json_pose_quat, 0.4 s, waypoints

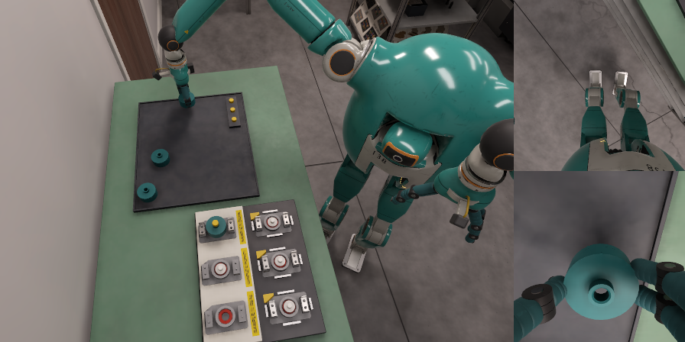R 173 -703 71, 0 1 -100, -67 -74 0, 45, tips 0 -31 145, 12 30 147, -12 32 147. L 363 85 307, 0 0 -100, 0 -100 0, 126, tips 0 75 145, 12 -74 147, -12 -74 147. Base. Camera 779 -90 916, -47 -26 -85, -49 87 1
{"right": {"position": [0.173, -0.703, 0.071], "rotation": [0.003, -0.934, 0.358, 0.004], "gripper": 0.045, "thumb": [0.000, -0.031, 0.145], "index": [0.012, 0.030, 0.147], "middle": [-0.012, 0.032, 0.147]}, "left": {"position": [0.363, 0.085, 0.307], "rotation": [0.001, -1.000, 0.001, -0.001], "gripper": 0.126, "thumb": [0.000, 0.075, 0.145], "index": [0.012, -0.074, 0.147], "middle": [-0.012, -0.074, 0.147]}, "base": [0.000, 0.000, 0.000]}

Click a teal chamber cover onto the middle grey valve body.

{"right": {"position": [0.243, -0.591, 0.106], "rotation": [-0.002, -0.937, 0.350, 0.005], "gripper": 0.030, "thumb": [0.000, -0.002, 0.134], "index": [0.012, 0.006, 0.140], "middle": [-0.012, 0.006, 0.140]}}
